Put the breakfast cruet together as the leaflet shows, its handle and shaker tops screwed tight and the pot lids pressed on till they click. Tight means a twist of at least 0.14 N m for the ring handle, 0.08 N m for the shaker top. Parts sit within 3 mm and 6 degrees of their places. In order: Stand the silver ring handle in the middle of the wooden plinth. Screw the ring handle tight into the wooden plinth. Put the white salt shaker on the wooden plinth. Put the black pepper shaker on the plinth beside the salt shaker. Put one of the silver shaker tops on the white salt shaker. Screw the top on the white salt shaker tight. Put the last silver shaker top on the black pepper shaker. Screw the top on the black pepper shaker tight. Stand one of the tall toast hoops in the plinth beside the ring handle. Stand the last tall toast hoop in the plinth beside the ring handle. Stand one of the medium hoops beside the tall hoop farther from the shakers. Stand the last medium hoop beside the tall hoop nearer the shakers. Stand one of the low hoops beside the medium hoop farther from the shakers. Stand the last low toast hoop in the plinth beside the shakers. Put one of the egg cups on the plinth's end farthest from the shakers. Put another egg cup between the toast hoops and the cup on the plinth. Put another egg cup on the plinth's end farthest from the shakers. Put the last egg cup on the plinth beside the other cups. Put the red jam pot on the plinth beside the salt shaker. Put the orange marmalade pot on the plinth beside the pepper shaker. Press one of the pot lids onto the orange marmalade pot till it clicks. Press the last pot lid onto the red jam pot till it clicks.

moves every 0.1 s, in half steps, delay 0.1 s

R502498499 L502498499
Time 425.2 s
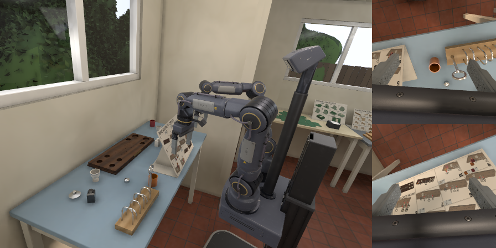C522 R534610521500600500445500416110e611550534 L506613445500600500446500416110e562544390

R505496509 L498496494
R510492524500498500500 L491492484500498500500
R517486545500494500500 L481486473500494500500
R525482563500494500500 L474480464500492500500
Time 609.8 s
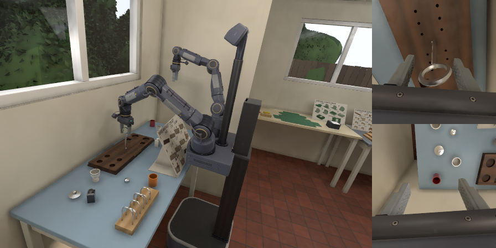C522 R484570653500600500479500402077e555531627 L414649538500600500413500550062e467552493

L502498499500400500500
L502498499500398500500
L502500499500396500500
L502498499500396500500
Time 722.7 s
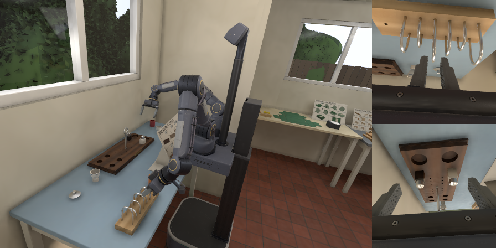C522 R437639610483582445595500470107e521566640 L471653412442579519469501405020e509539440

hold
hold
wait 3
L503498503
hold
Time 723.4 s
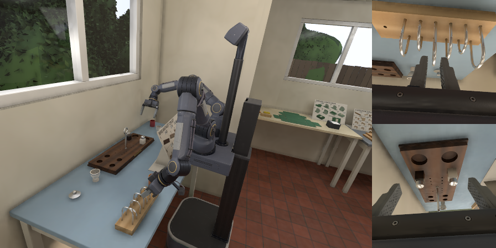C522 R437639610483582445595500470107e521566640 L471655412442579519469500405020e508540439

hold
hold
L493510503
L483524507
L480530508
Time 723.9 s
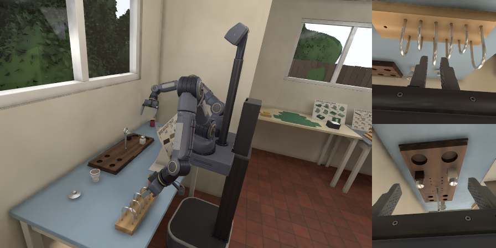C522 R437639610483582445595500470107e521566640 L470655413442579519469500405020e508540439

L483524507
L493514505
hold
hold
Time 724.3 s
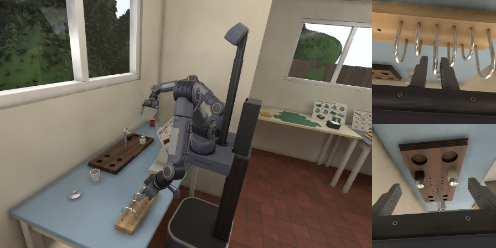C522 R437639610483582445595500470107e521566640 L466661414442579519469500405020e505544436

L503498501500498500480
hold
hold
hold
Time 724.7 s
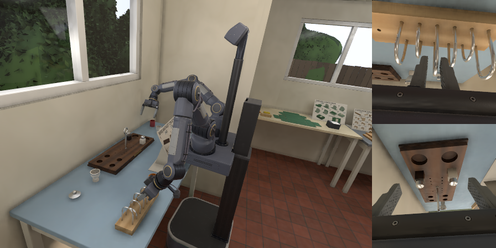C522 R437639610483582445595500470107e521566640 L466661414442579519470500405013e506544436

hold
hold
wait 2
L501490502
L501484502
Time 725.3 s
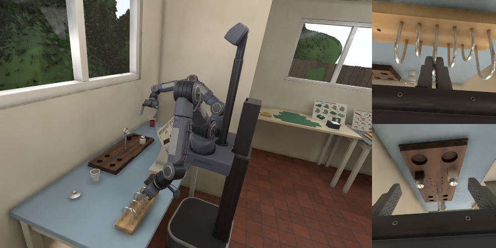C522 R437639610483582445595500470107e521566640 L466661414442579519470500405005e506544436

L501478502
L500474500
L500472500
L500474500
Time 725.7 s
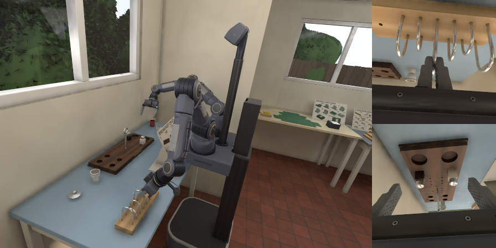C522 R437639610483582445595500470107e521566640 L466657414442579519470500405005e507541439

L503482501
L503486501
hold
hold
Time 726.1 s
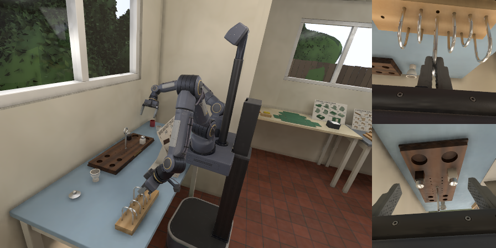C522 R437639610483582445595500470107e521566640 L466653414442579519470500405005e508538441

L502498499
hold
L503494501
L501478502
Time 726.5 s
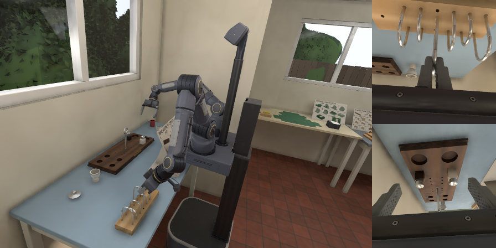C522 R437639610483582445595500470107e521566640 L466653414442579519470500405005e508538441

L498458501
L496436500499502503500
L493422503
L482422518
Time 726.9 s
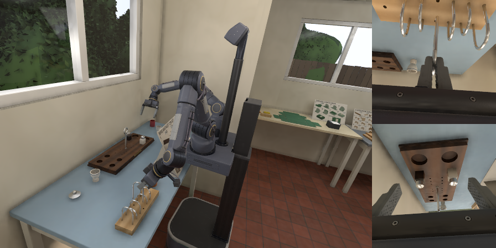C522 R437639610483582445595500470107e521566640 L465645414441579519469500405005e511534446

L464434539
L448464556
L436490565
L431500570
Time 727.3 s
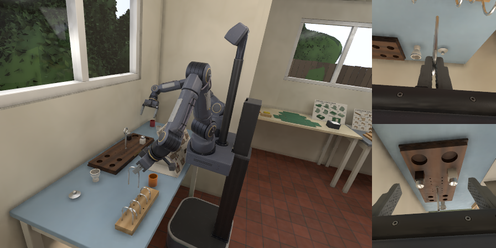C522 R437639610483582445595500470107e521566640 L457632422441579519469500405005e516526456

L431500570
L431498574
L432496576
L434496575
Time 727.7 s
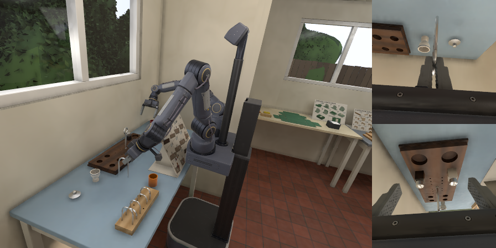C522 R437639610483582445595500470107e521566640 L441632437441579519469500405005e515526458

L433498578
L434498577
L440498575
L450502579
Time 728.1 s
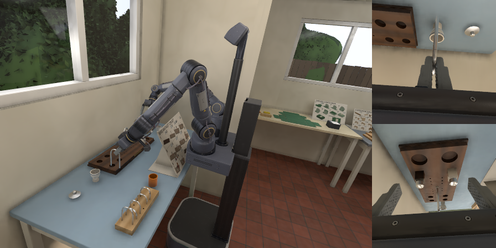C522 R437639610483582445595500470107e521566640 L426632454442579519469500405005e510527459

L461506588
L480510588
L496514590
L505516591
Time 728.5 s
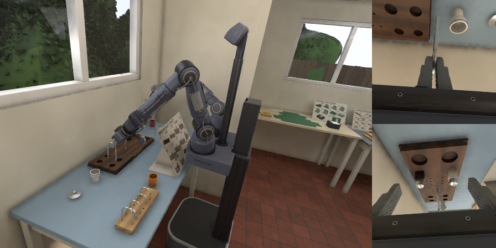C522 R437639610483582445595500470107e521566640 L417634472441579519469500405005e504528461

L510520598
L513524599
L512526597
L511524595
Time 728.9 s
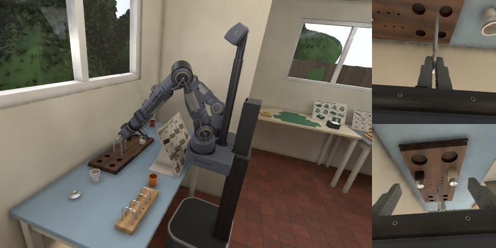C522 R437639610483582445595500470107e521566640 L418639493441579519469500405005e498530464

L514520592
L519518594e457520527
L524518594
L530520594
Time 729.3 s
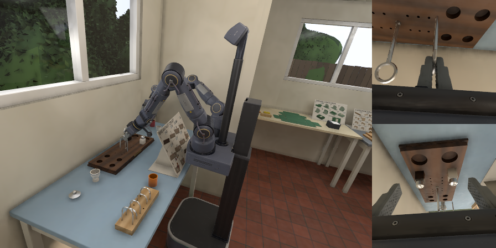C522 R437639610483582445595500470107e521566640 L421644514441579519469500405005e488534470

L533520595
L523520592
L505518585
L478520561e461532542
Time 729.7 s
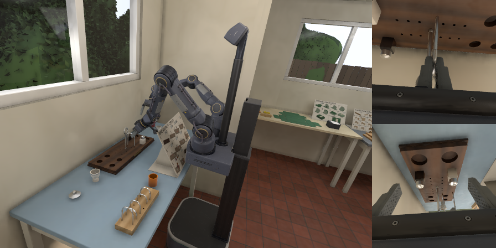C522 R437639610483582445595500470107e521565640 L427648535441579519469500405005e479539481

L455520534
L461520516
L479516507
L493508503
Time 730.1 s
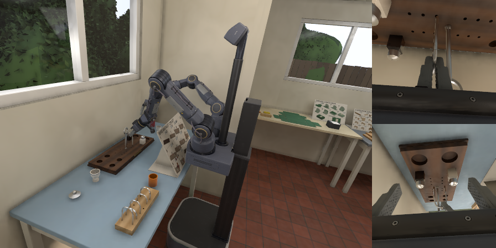C522 R437639610483582445595500470107e521565640 L420653545441579519469500405005e472545488

hold
hold
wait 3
L503498497
hold
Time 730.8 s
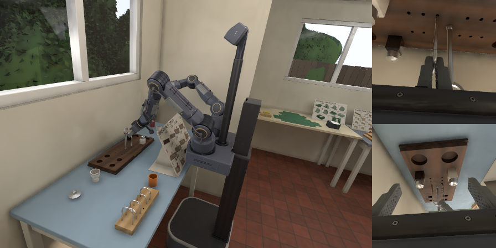C522 R437639610483582445595500470107e521565640 L418655545441579519469500405005e471546489

L501498497
hold
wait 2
L498498501
L497498503
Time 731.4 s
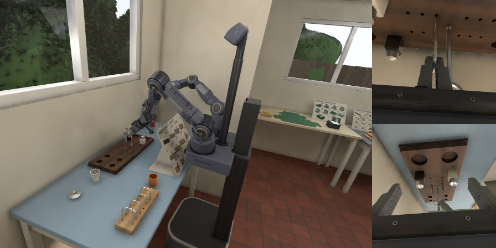C522 R437639610483582445595500470107e521565640 L418655545441579519469500405005e471546489

L499502503
L500504500
L499506498
L502506499
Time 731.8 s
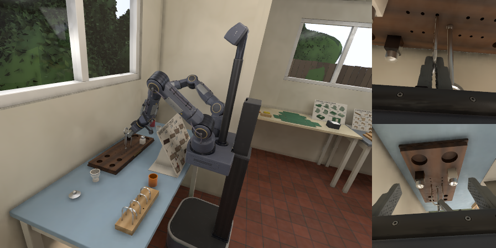C522 R437639610483582445595500470107e521565640 L417655545441579519469500405005e470547489

L502506499
L502510499
L502512499
L502508499
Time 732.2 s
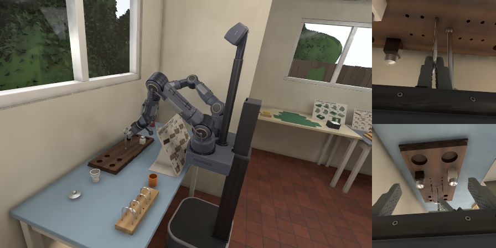C522 R437639610483582445595500470107e521565640 L418658545441579519469500405005e469549489

L502506499
L501504497
L502504499
L502504499
